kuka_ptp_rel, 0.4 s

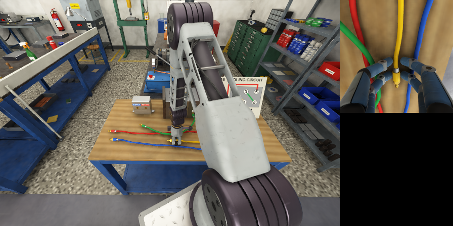R joints 11 55 124 -6 1 -160, 582 -78 835, 0 0 -100, -91 42 0, 16, tips 19 -15 147, 18 17 146, -18 16 147, -18 -17 147. Torso joints 572. Base. Head -25 45. Camera 175 156 1547, 64 -30 -71, -42 -91 0

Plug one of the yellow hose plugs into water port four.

GRIP(0.0)
SET_thumb({thumb_x 0.0, thumb_y 7.0, thumb_z -0.3})
SET_index({index_x 0.0, index_y -5.0, index_z 0.1})
SET_middle({middle_x 0.0, middle_y 0.7, middle_z 0.1})
SET_ring({ring_x 0.0, ring_y -0.7, ring_z 0.1})
